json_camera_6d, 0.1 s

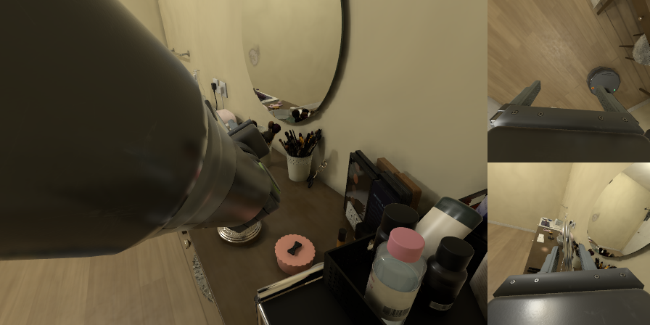R -41 -56 461, -20 -44 87, 85 -52 -7, 38. L -1066 -432 786, 9 87 49, 94 9 -33, 110. Camera 484, -9 -87 -49
{"right": {"position": [-0.041, -0.056, 0.461], "rotation": [-0.487, -0.729, -0.480, 0.851, -0.521, -0.072], "gripper": 0.038}, "left": {"position": [-1.066, -0.432, 0.786], "rotation": [0.331, -0.491, 0.806, 0.939, 0.091, -0.331], "gripper": 0.110}}

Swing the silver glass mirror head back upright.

{"right": {"position": [-0.042, -0.057, 0.463], "rotation": [-0.487, -0.730, -0.479, 0.851, -0.521, -0.072], "gripper": 0.038}, "left": {"position": [-1.067, -0.432, 0.786], "rotation": [0.331, -0.492, 0.805, 0.939, 0.091, -0.331], "gripper": 0.110}}
